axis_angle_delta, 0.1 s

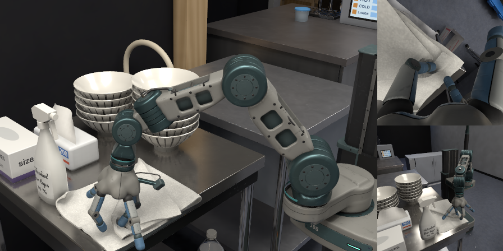R 552 -368 855, 19 -7 -98, 97 -13 19, 33, tips 0 -26 158, 123 0 139, 0 26 158, -123 0 139. Camera 1116 430 1583, -65 -62 -43, -69 72 1

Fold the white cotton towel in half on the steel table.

position: 0.0 0.0 0.0; gripper: 3.2; thumb: 0.0 0.0 0.0; index: 0.1 0.0 0.0; middle: 0.0 -0.1 -0.1; ring: -0.1 0.0 0.0
